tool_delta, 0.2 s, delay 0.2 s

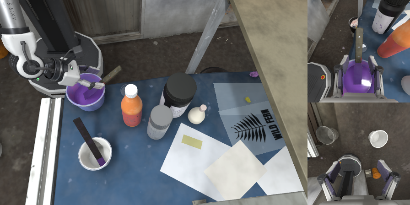R -750 439 168, 0 100 0, -99 0 -10, 96. L -149 582 351, 68 69 27, 36 0 -93, 53. Camera 718, 8 91 41, 100 -9 0

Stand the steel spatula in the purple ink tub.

R500501500500500500500 L541499427499500500522
